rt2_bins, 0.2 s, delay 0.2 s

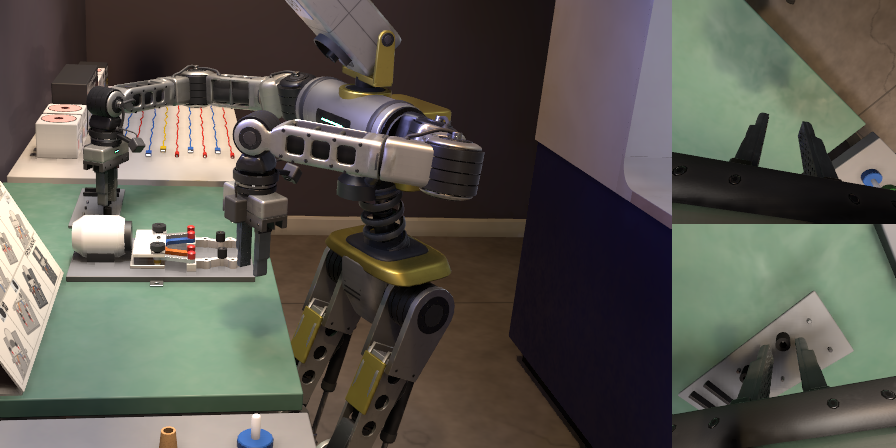R 432 -371 949, 0 0 -100, 75 66 0, 27. L 420 260 1032, 0 0 -100, -9 100 0, 35. Base. Camera 1033 1367 1547, -54 -78 -33, -83 55 7

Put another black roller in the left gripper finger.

0 128 128 116 128 128 128 193 128 128 128 128 128 128 173 128 128 128
